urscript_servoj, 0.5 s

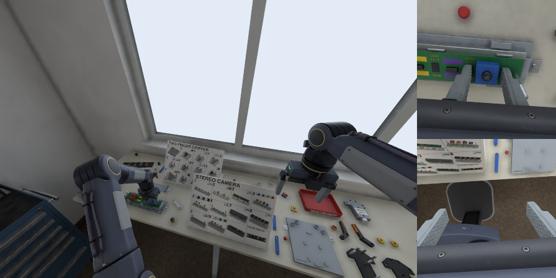R joints -13 8 5 91 -20 88 20, 400 -196 428, 0 0 -100, 0 -100 0, 110. L joints 35 48 1 83 -27 40 -17, 462 469 46, 0 0 -100, -3 -100 0, 40. Torso joints 596. Base. Camera 59 22 830, 81 20 -55, 24 -97 0
servoj([-0.2356, 0.1400, 0.0858, 1.5904, -0.3439, 1.5297, 0.3561]) # right
rq_move(0) # right
servoj([0.6121, 0.8421, 0.0129, 1.4485, -0.4703, 0.7018, -0.2937]) # left
rq_move(161) # left
set_torso([0.596])
set_base([0.000, 0.000, 0.0000])

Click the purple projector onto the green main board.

servoj([0.5043, 0.6901, 0.0400, 1.4490, -0.4390, 0.8835, -0.2659]) # left
